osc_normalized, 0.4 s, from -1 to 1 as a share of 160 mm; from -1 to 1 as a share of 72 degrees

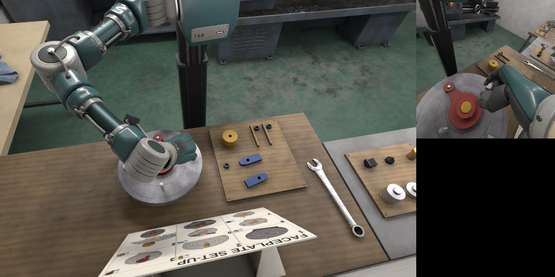R 452 -197 136, -37 -13 -92, -33 95 0, 22, tips 15 21 124, 15 72 125, 7 43 74, -10 40 66, -22 39 59. Base. Camera 840 -230 734, -55 19 -82, 30 95 2

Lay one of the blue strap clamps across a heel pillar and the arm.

[0.044, 0.340, -0.109, 0.030, -0.063, 0.226, 0.56, 0.000, 0.000, 0.000, 0.000, 0.000, 0.000, 0.000, 0.000, 0.000, 0.000, 0.000, 0.000, 0.000, 0.000, 0.000, 0.000, 0.000, 0.000]
